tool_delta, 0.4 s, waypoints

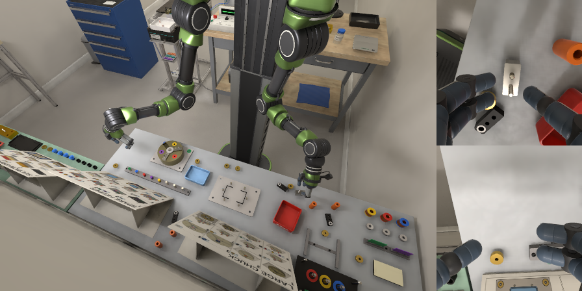R -533 859 631, 0 100 1, 94 0 -35, 50, tips 0 -34 131, 12 33 132, -12 33 132. L 347 901 388, 0 100 0, -8 0 -100, 28, tips 0 23 145, 12 -22 146, -12 -22 147. Base. Camera 1808, -4 81 58, 100 4 0

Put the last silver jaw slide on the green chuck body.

R500500500500500500501t500500500i500500500m500501500 L501501534500500500501t500500500i500500500m500500500 B500500500
